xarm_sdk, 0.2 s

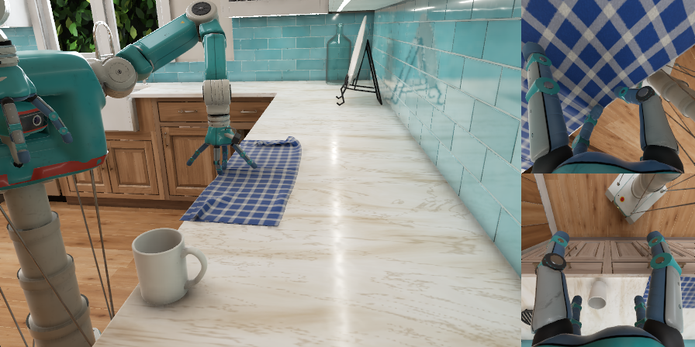R 418 1 233, 0 0 -100, 0 100 0, 126, tips 0 -73 123, 72 0 123, 0 72 123, -72 0 123. L 239 473 28, 0 -1 -100, 71 -71 0, 28, tips 0 21 123, 94 0 110, 0 -21 123, -96 0 108. Camera 1141 -23 401, -77 53 -36, 58 81 -3
right.set_servo_cartesian([418.3, 0.8, 232.8, -180.0, -0.1, -180.0])
right.set_gripper_position(850)
right.move_thumb(0.0, -72.5, 123.2)
right.move_index(72.4, 0.0, 123.3)
right.move_middle(0.0, 72.4, 123.3)
right.move_ring(-72.4, 0.0, 123.3)
left.set_servo_cartesian([239.3, 473.1, 28.3, 179.9, 0.5, 45.1])
left.set_gripper_position(188)
left.move_thumb(0.0, 20.8, 122.7)
left.move_index(94.4, 0.0, 110.2)
left.move_middle(0.0, -20.6, 122.8)
left.move_ring(-95.9, 0.0, 108.5)

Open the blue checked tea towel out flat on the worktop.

right.set_servo_cartesian([418.2, 0.8, 232.8, -180.0, -0.1, -180.0])
left.set_servo_cartesian([238.2, 472.8, 18.6, 179.9, 0.4, 45.1])
left.move_thumb(0.0, 21.2, 122.7)
left.move_index(96.7, 0.0, 108.0)
left.move_middle(0.0, -21.0, 122.8)
left.move_ring(-96.2, 0.0, 108.2)
